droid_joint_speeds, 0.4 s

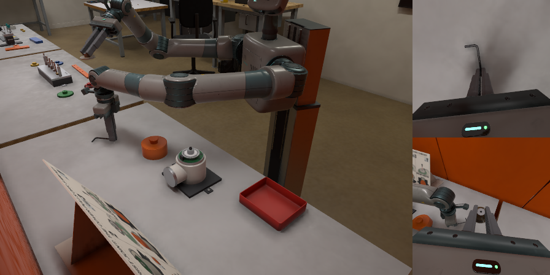R joints 83 28 -41 88 -110 79 8, 794 -103 327, 62 56 -56, 67 -74 0, 22. L joints 95 11 -97 61 -83 87 24, 745 55 16, -1 0 -100, -43 -90 0, 4. Torso joints 605. Base. Camera 666 1175 665, -23 -82 -52, -96 27 0

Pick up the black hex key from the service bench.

[0.00, 0.00, 0.00, 0.00, 0.00, 0.00, 0.00, 1.00, 0.10, -0.01, 0.04, -0.02, 0.05, 0.10, -0.01, 1.00, 0.000, 0.000, 0.000, 0.000]
